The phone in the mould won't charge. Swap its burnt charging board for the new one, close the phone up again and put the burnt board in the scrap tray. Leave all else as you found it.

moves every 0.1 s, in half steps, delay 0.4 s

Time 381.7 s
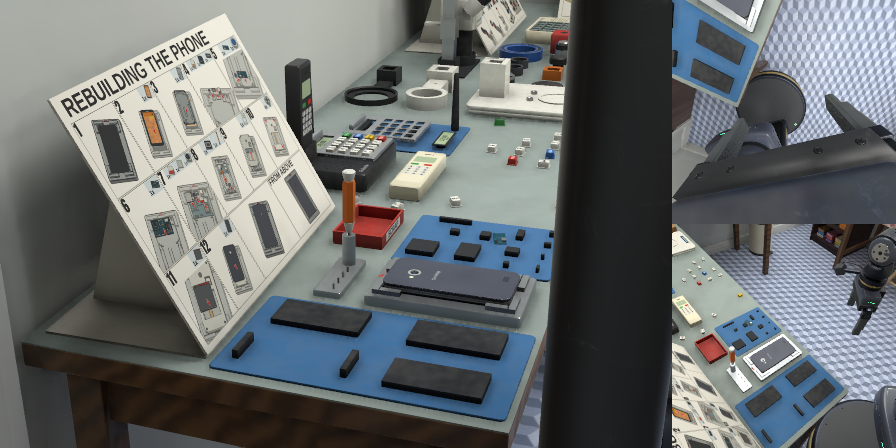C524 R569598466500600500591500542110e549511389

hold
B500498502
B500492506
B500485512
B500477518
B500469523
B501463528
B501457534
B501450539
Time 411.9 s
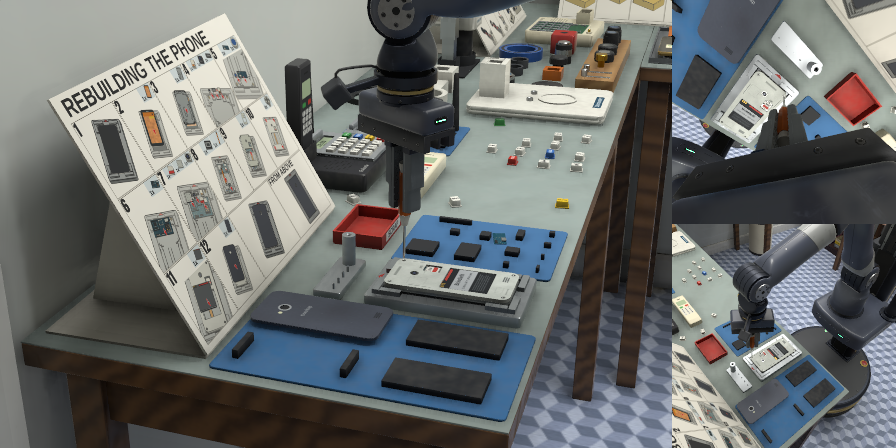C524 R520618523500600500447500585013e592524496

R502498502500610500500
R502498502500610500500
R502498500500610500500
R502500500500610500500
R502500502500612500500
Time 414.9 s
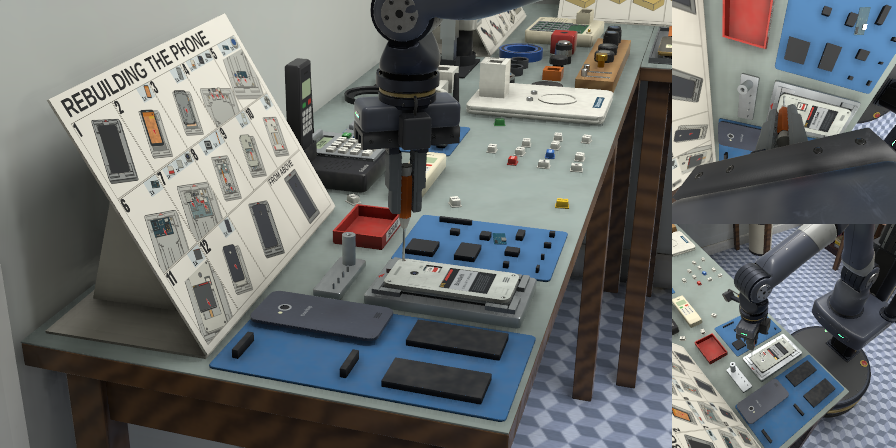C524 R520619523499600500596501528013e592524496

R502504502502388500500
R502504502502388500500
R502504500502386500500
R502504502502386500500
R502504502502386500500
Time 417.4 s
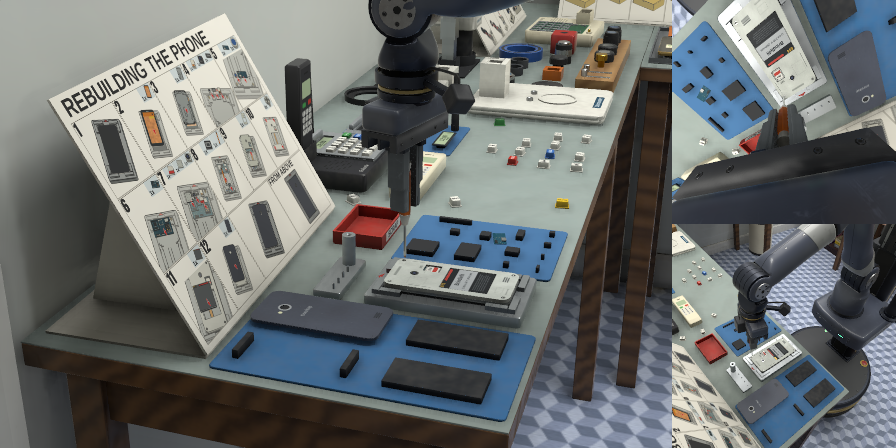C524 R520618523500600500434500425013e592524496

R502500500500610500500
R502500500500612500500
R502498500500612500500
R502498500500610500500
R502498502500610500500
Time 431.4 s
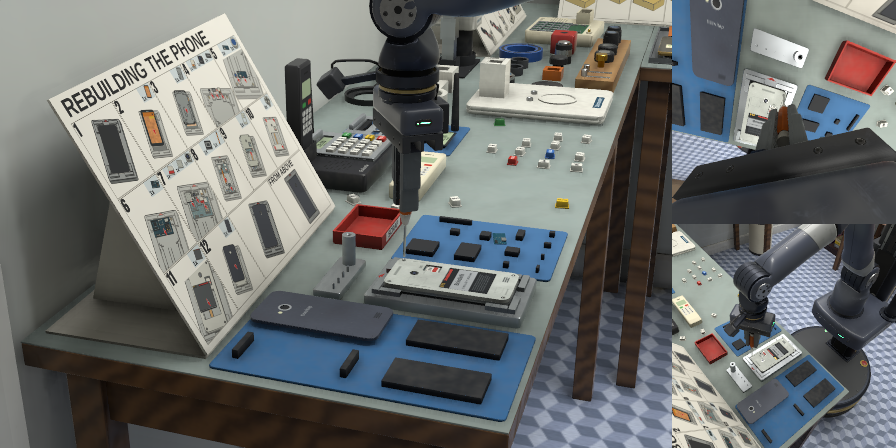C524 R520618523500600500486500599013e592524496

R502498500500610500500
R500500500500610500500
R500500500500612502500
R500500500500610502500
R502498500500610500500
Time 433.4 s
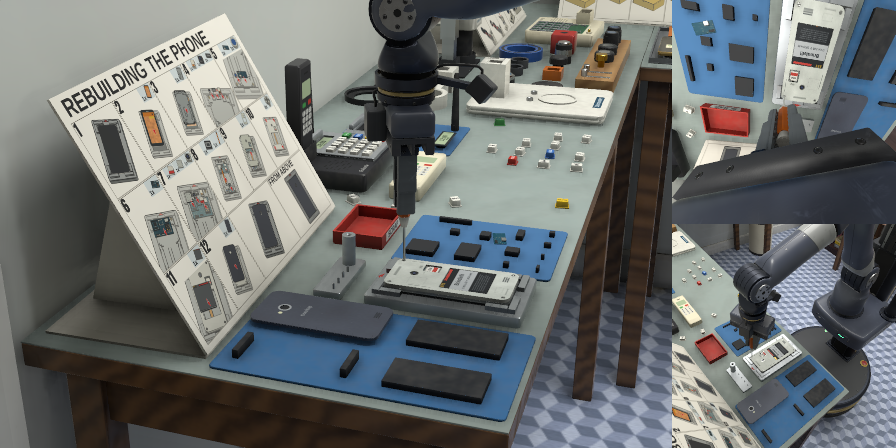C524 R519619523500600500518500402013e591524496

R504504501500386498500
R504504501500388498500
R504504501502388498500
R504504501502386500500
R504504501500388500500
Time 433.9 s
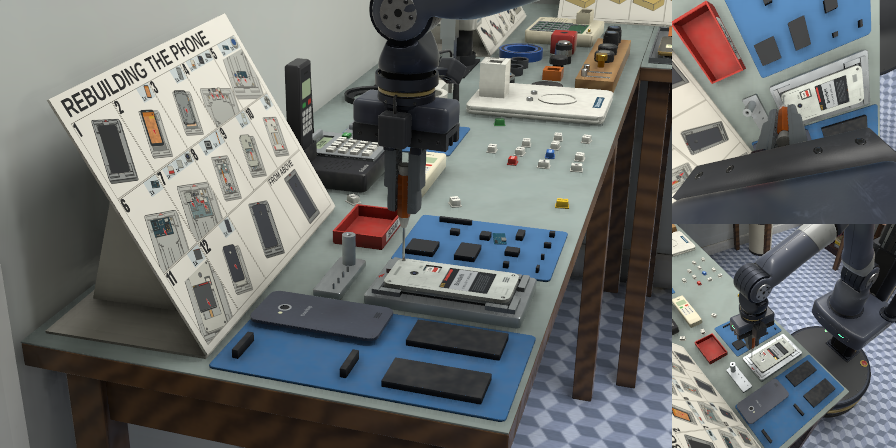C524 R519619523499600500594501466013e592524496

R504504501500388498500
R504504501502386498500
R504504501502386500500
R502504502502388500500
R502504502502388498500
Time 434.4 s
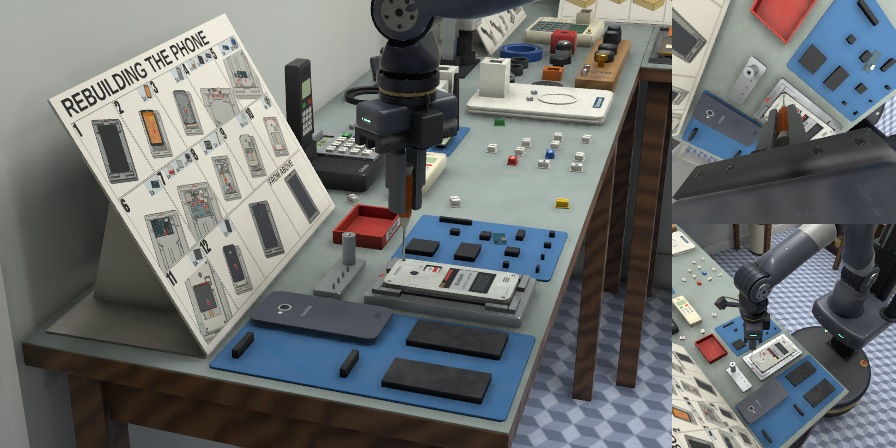C524 R520619523499600500576501564013e592524496

R502504502502386498500
R502504502500388500500
R502504502500386500500
R502504502502386500500
R502504502502386500500
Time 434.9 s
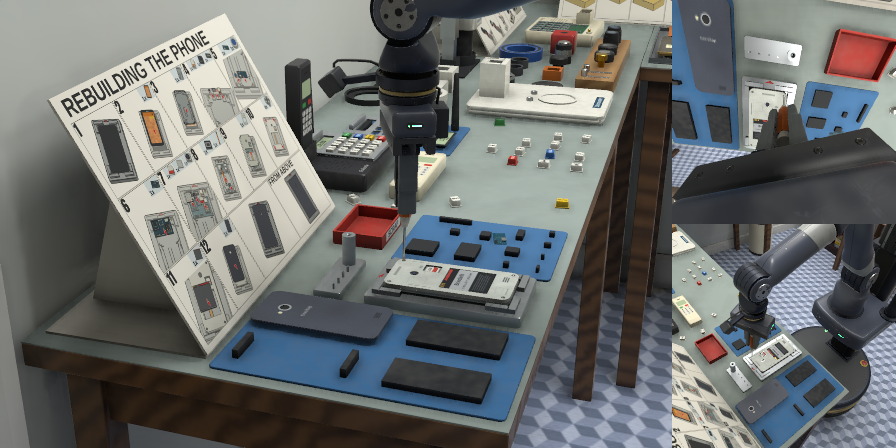C524 R520619523500600500482500598013e592524496

R502504502502388500500
R502504502500388500500
R502504502500386500500
R500504500502388500500
R500504500502388500500
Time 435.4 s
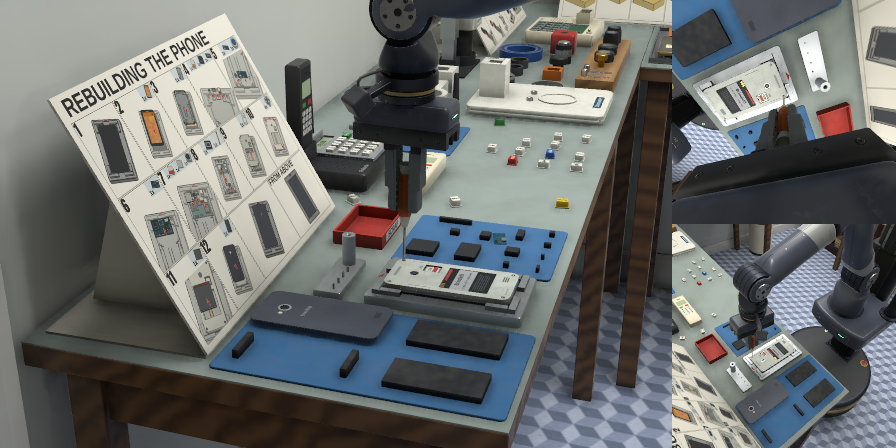C524 R520619523500600500406500534013e592524496

R502504500500394500500
R502504502500432500500
hold
hold
hold
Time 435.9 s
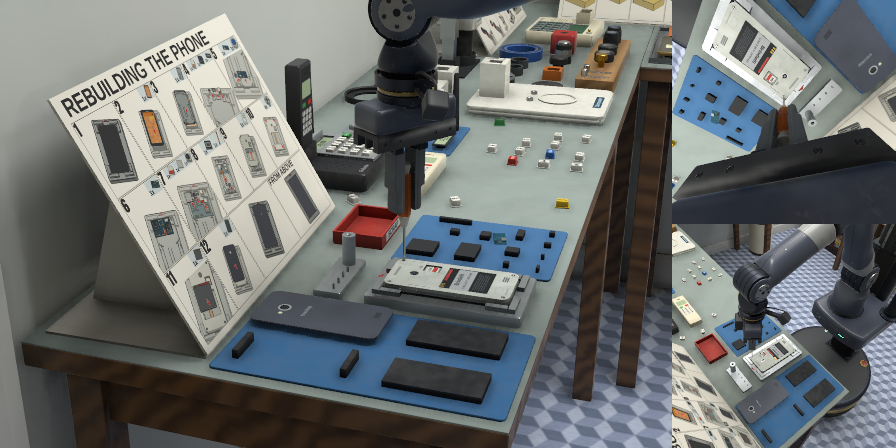C524 R519619523500600500423500436013e591524496

R500498502
R500494502500506500500
R500494502500546500500
R502494500500588500500
R504498499500606500500
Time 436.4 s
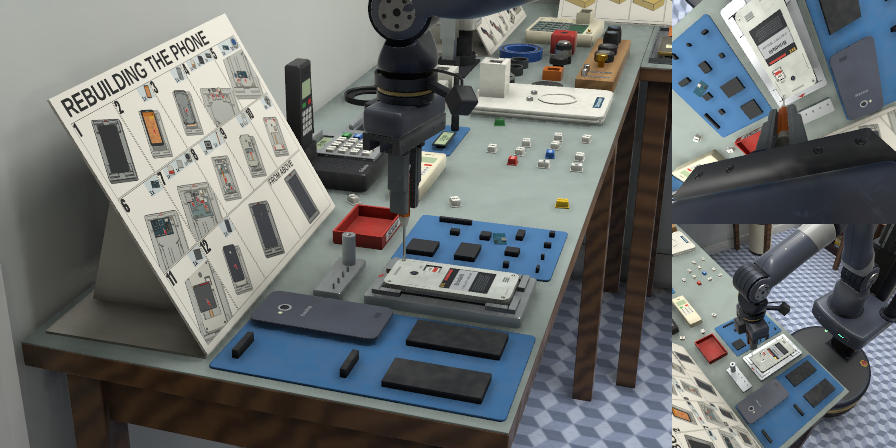C524 R519619523500600500446500416013e591524496

R504498499500610500500
R502498502500612500500
R502498502500610500500
R502498500500610500500
R502498498500612500500
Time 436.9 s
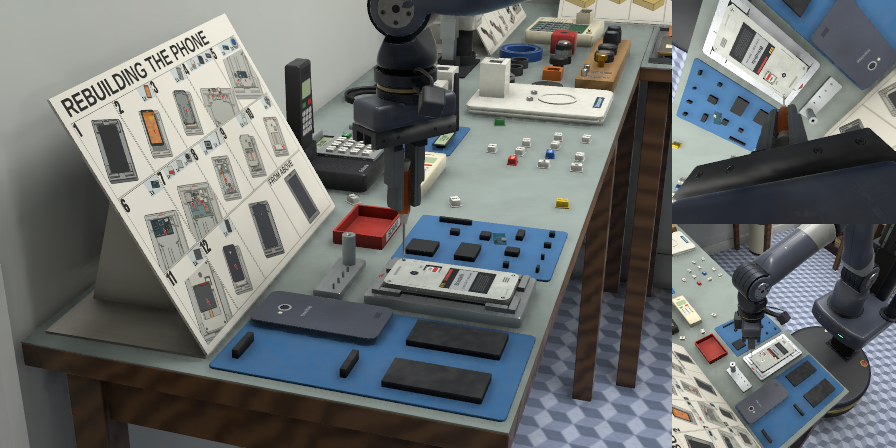C524 R520618524500600500410500456013e592524496

R502500498500612500500
R504500499500612500500
R504500499500610500500
R502498500500610500500
R502498500500610500500
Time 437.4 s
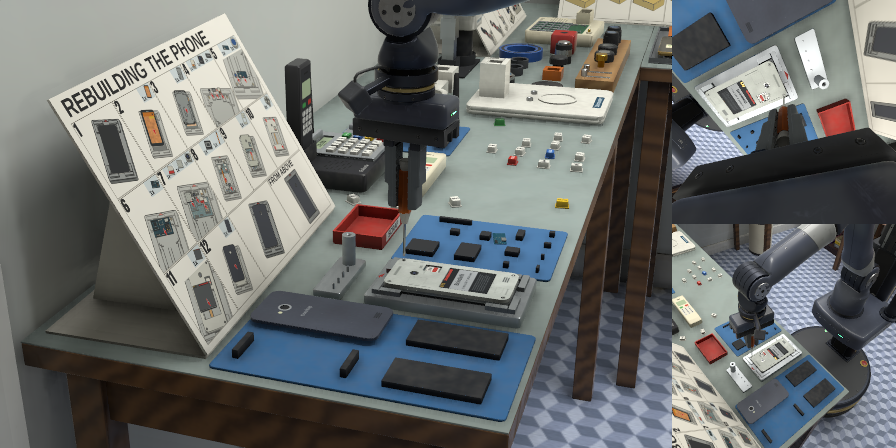C524 R520618524500600500417500556013e592524496

R502500500500604500500
R502504500500566502500
R500508500500514502500
R502506500500456500500
R502504502500412500500
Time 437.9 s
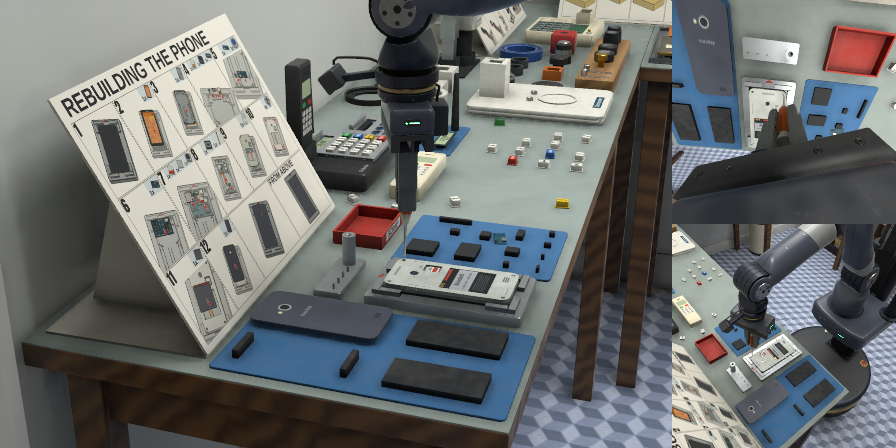C524 R520618523500600500507500600013e592524496

R502504502500392500500
R502504502500388500500
R502504500500386500500
R502504500500386500500
R502504500500388500500
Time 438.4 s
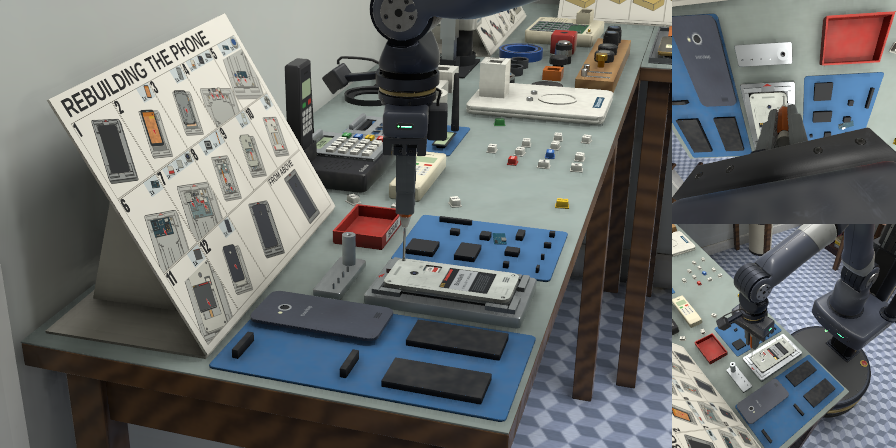C524 R520619523499600500503500600013e592524496

R502504502500388500500
R502504502500386500500
R500506500502386500500
R502504500502386500500
R502504500502386498500
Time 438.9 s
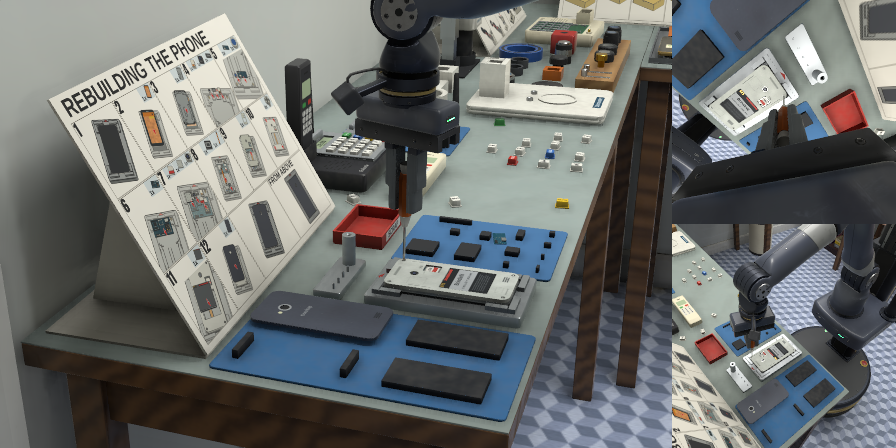C524 R520619524499600500415499553013e592524496

R502504502500386498500
R502504502500396500500
R502500502500434500500
R502494500502482500500
R502492500500538500500
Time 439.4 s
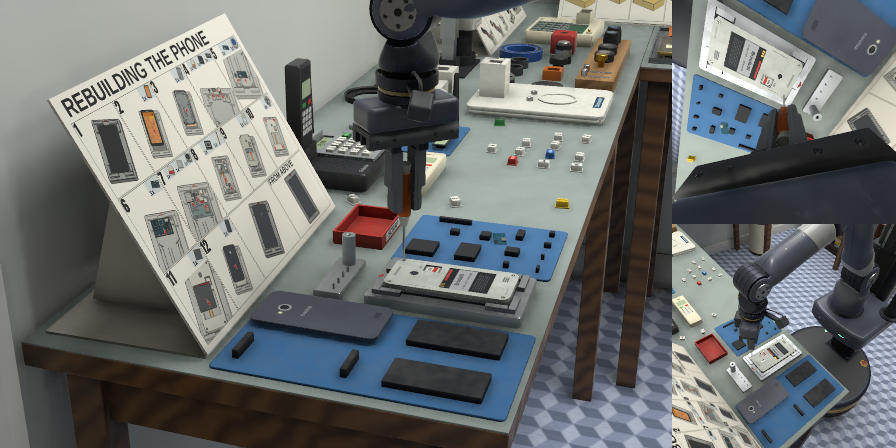C524 R519619524499600500412499453013e591524496

R502492502500576500500
R502496502500558500500
hold
R502498500
R502498500500500500500
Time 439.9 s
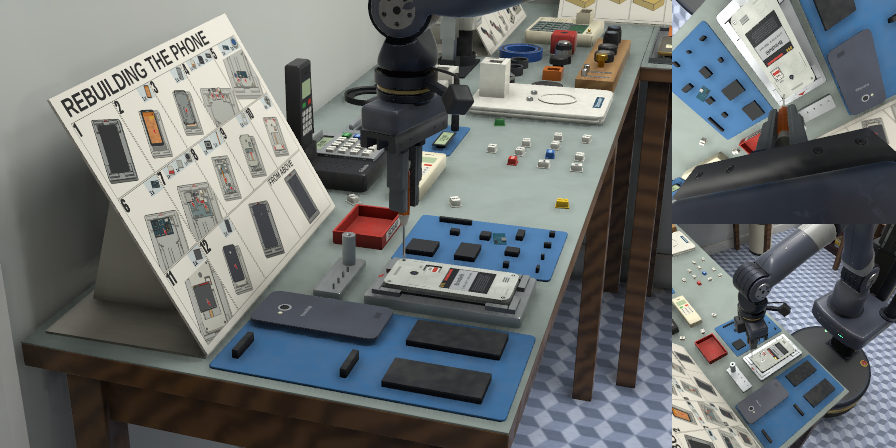C524 R519618523500600500434500425013e592524496

hold
R502498500500508500500
R504498499500546500500
R507496496500588500500
R513496495500606500500
R517498495500612500500
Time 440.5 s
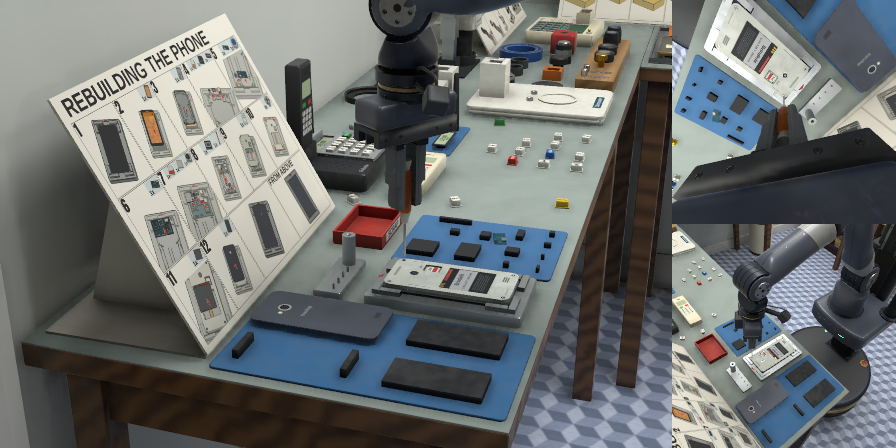C524 R520617524500600500417500444013e592524496

R523500491500612500500
R529498490500612500500
R532496488500612500500
R534498487498610500500
R538498486498610500500
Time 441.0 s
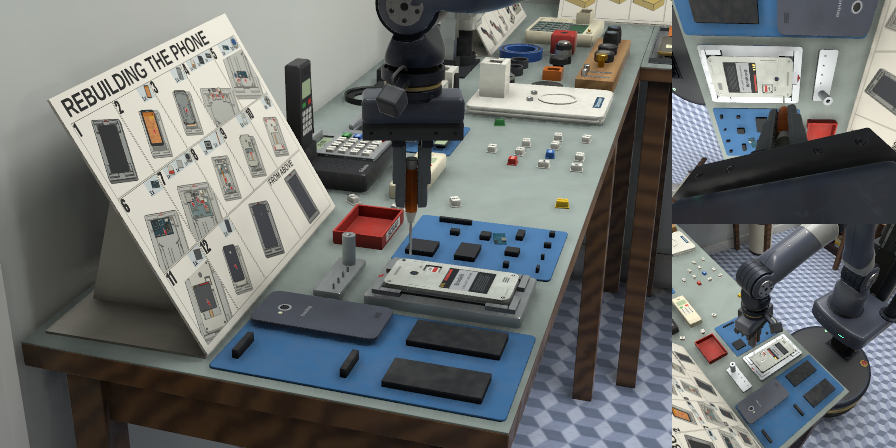C524 R522617523500600500401500516013e594523495

R540498486500612500500
R540500484500612498500
R540500484500612498500
R538498484500612500500
R536498485500610500500
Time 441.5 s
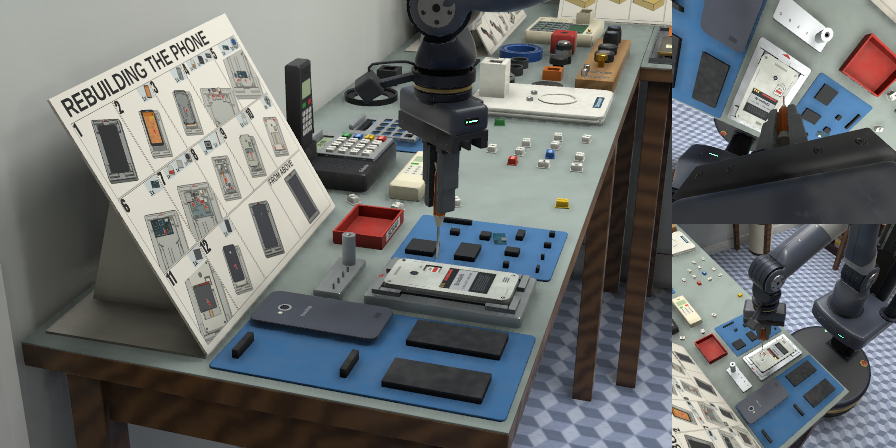C524 R530617519500600500464500593013e601519493

R536498487500612500500
R533500489500612500500
R531502490500610500500
R526502489500612500500
R522500489500612500500
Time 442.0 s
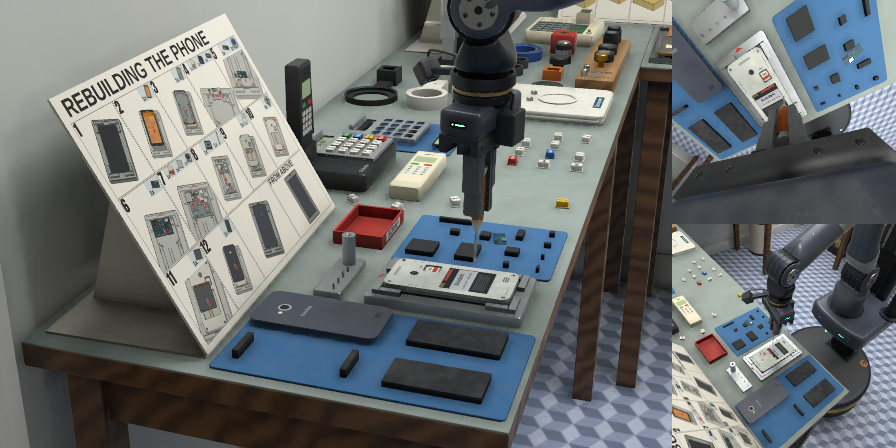C524 R541617515500600500564500577013e609515490

R519500492500612500500
R515502495500612502500
R510502498500606502500
R504500501500588500500
R500500502500568500500
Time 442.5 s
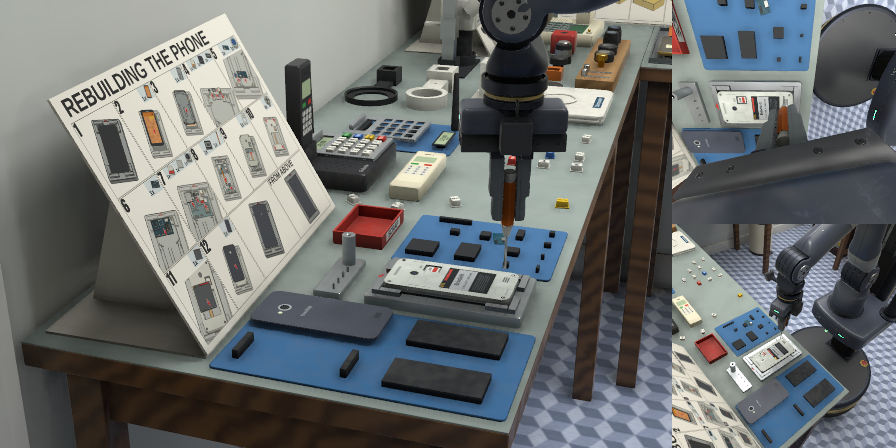C524 R548617512500600500599500483013e615513487

R498500500500558500500
R500500500500556500500
R500500500500554500500
R502502500500554500500
R500502502500556500500
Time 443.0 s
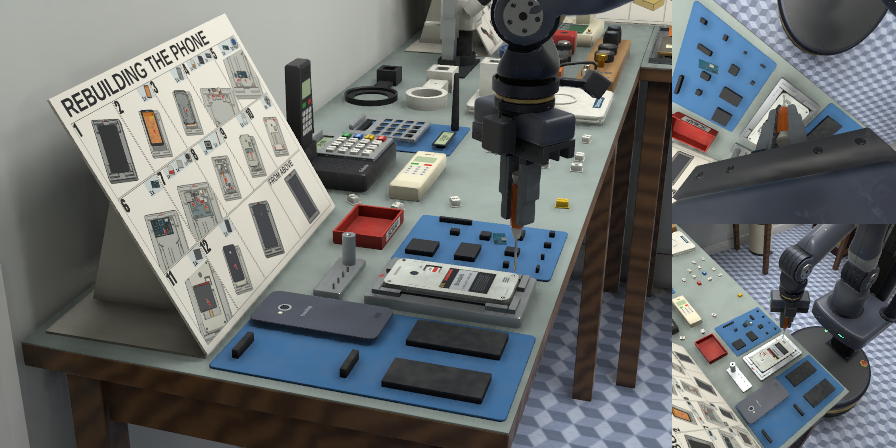C524 R550618512500600500550500413013e617513487

R500500502500552500500
R500500502500532500500
hold
R502500500500502500500
hold
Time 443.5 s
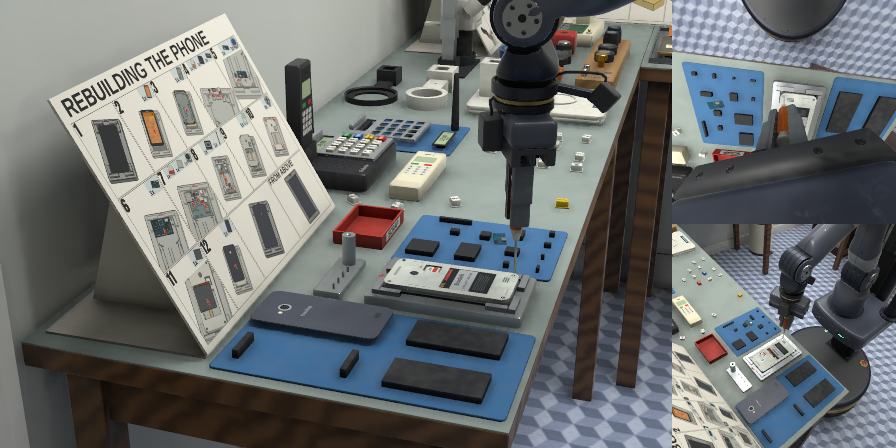C524 R550618512500600500500500400013e616513487

hold
R500504502
R500508502500492502500
R500506500500454500500
R500504500500412500500
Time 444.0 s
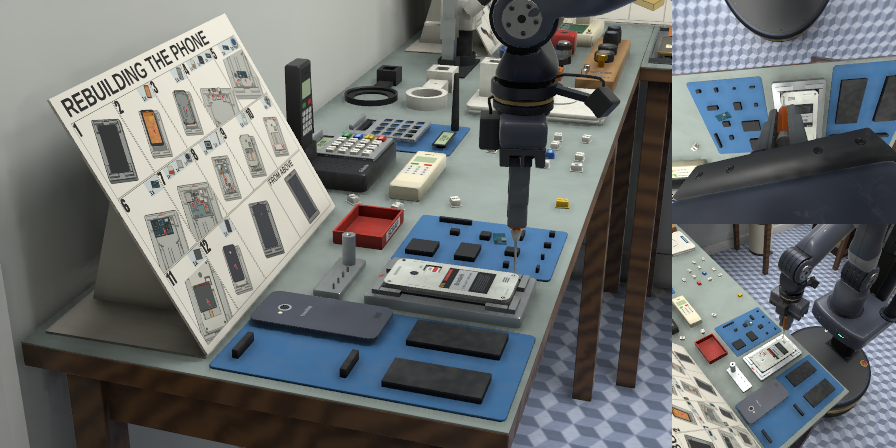C524 R550618512500600500485500401013e616513487

R502504500500392500500
R502504500500390500500
R502504500500388500500
R502504500500388500500
R502504500500388500500
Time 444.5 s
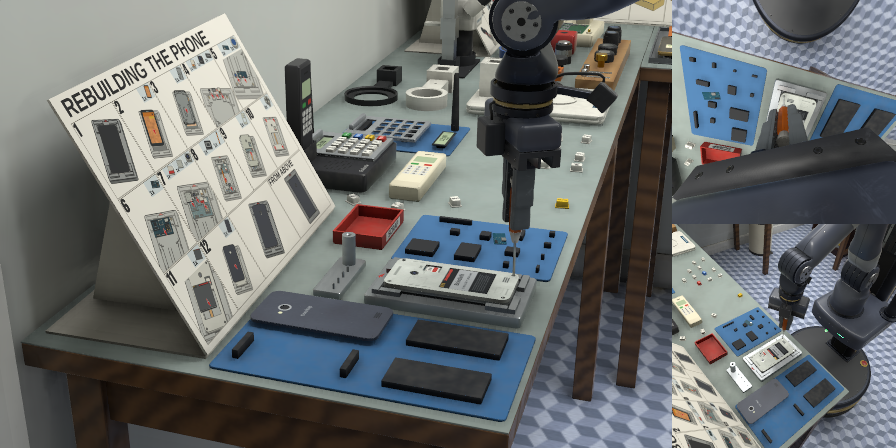C524 R550619512500600500529500404013e615513487

R502504500500388498500
R502504500500388498500
R502504500500388500500
R502504500500386500500
R502504502500388500500
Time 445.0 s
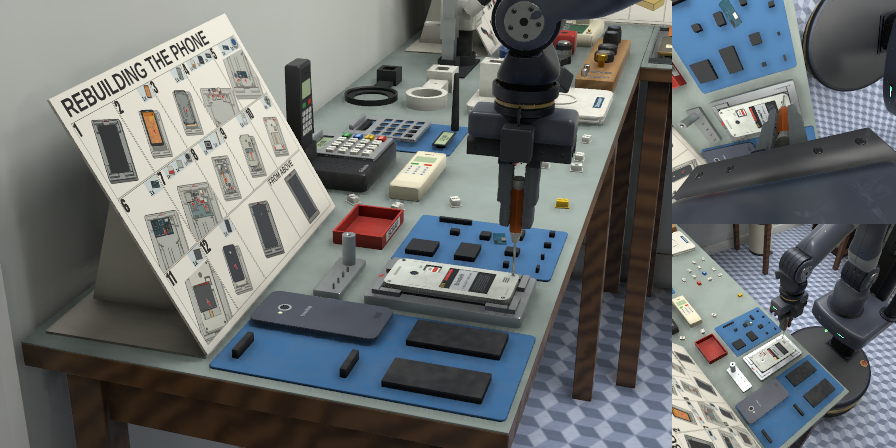C524 R550619511499600500597501477013e616513487

R502504502500388498500
R502506502500388500500
R502504502502388500500
R502506502502388500500
R502506502502390500500
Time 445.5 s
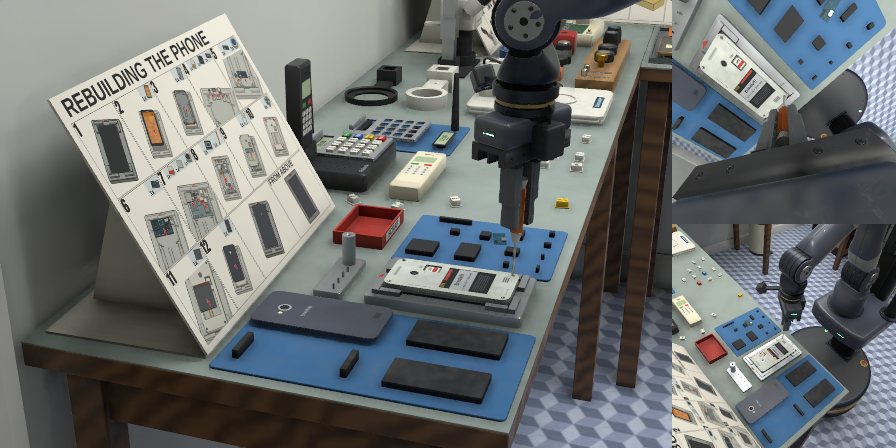C524 R550619511499600500569501573013e616513487

R502506502500390500500
R500504502500388500500
R500504502502388500500
R500504502502388500500
R500504502502390500500
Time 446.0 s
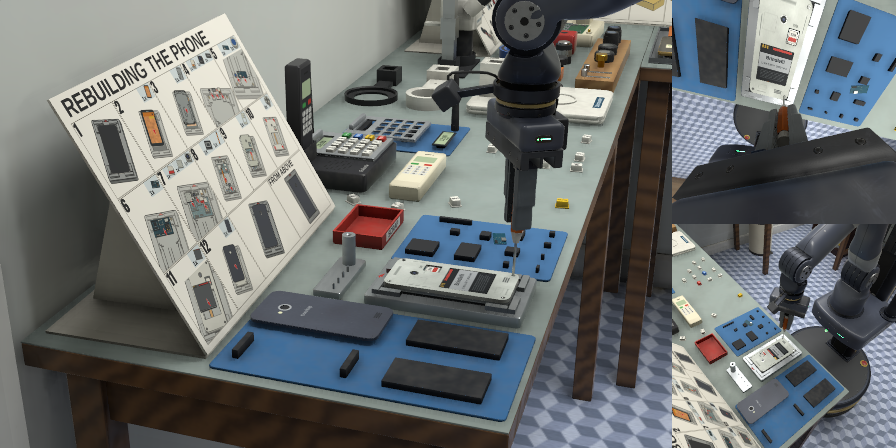C524 R550619512499600500472500596013e616513487

R500504502500388500500
R500504502500388500500
R500504500502390500500
R500504500502388502500
R500504500500388500500
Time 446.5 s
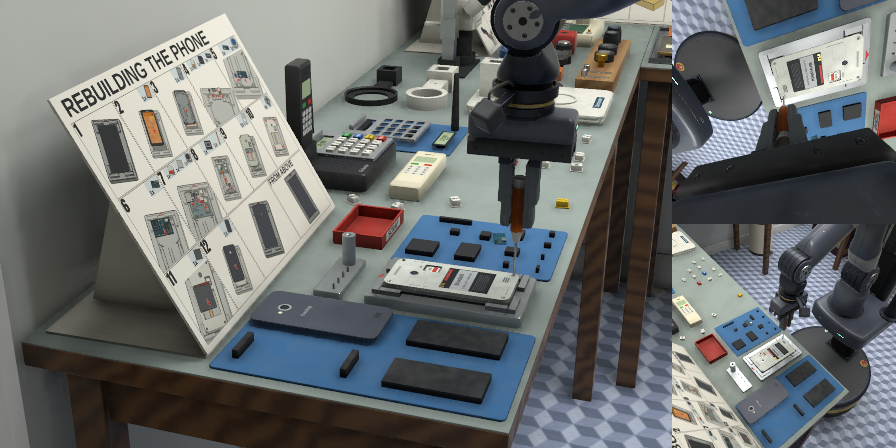C524 R550619512500600500403500523013e616513487

R500504500500396500500
R500504500500436500500
R502504500500476500500
hold
hold
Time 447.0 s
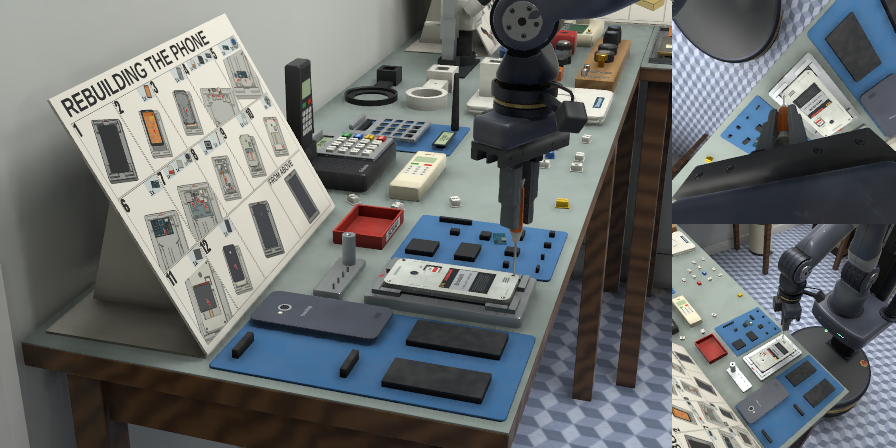C524 R550619512500600500431500428013e616513487

R502498500
R502492500498510500500
R500492500498548500500
R500496502500588500500
R502498502500606500500
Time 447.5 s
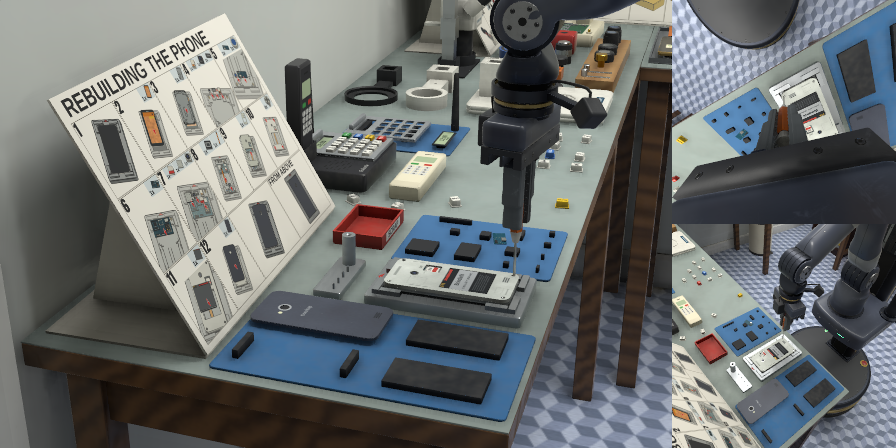C524 R550619512500600500446500416013e616513487

R502500502500610500500
R502500500500610500500
R500500500500612500500
R500498500500612500500
R502498500500612500500
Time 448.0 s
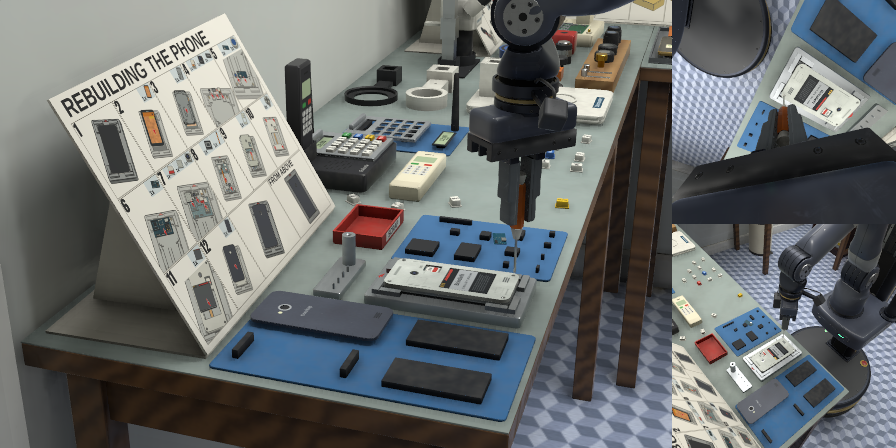C524 R550618512500600500406499466013e616513487

R502500500500610500500
R500500500500610500500
R500500500498612500500
R502498500498612500500
R502498500500612500500
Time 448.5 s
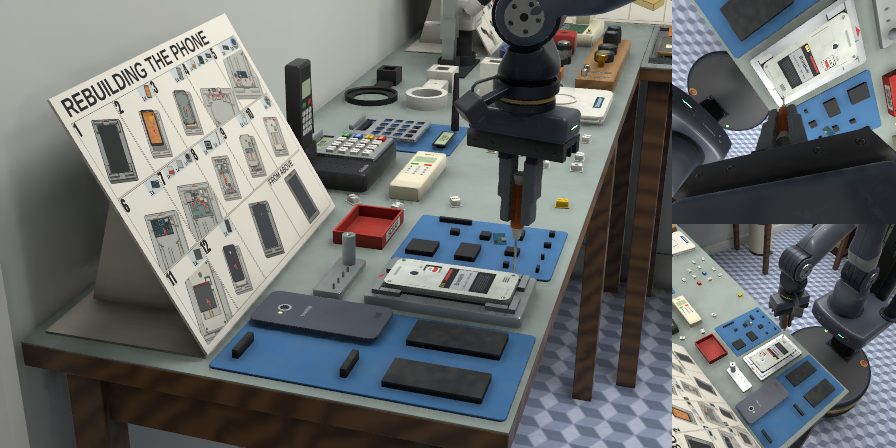C524 R550618512500600500424499565013e617513487

R502500500500612500500
R500500500500612500500
R500500500500610500500
R500500498498610500500
R500500500498612500500
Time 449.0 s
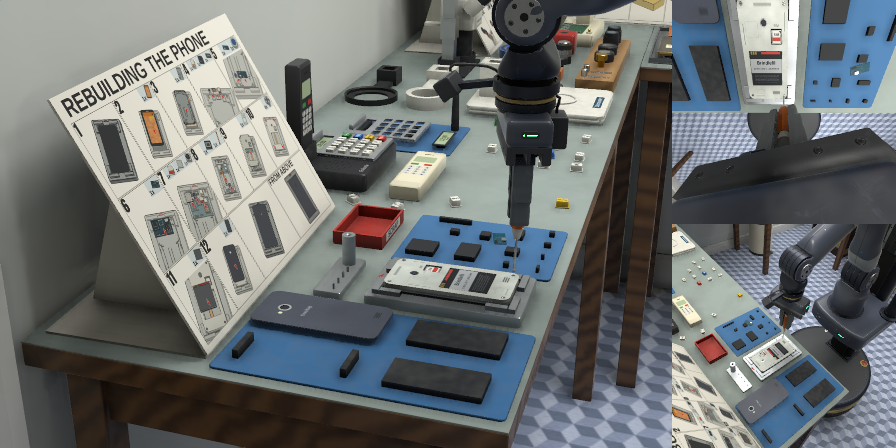C524 R550618511500600500518500598013e617513487

R500498500500612500500
R500498500500612500500
R500498500500610500500
R500500502500610500500
R500500502500610500500
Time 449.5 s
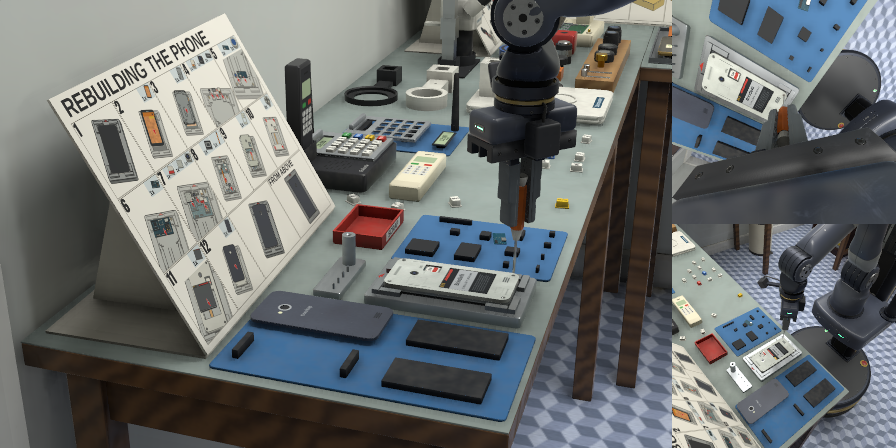C524 R550618511500600500594500534013e616513487

R500500502500612500500
R500500500500612500500
R502500500500612500500
R502500500500612500500
R500500502500602500500
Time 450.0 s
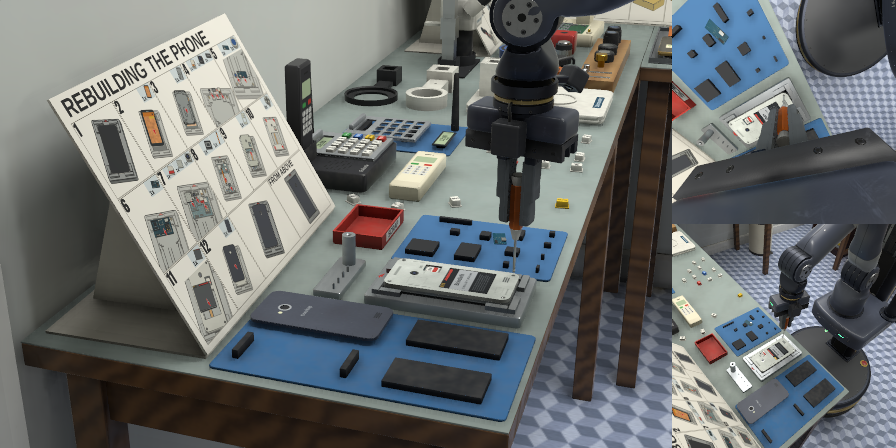C524 R550618511500600500577500436013e616513487

R500504502500564500500
R502510500500516500500
R502508500500458500500
R502504500500412500500
R502504500500390500500
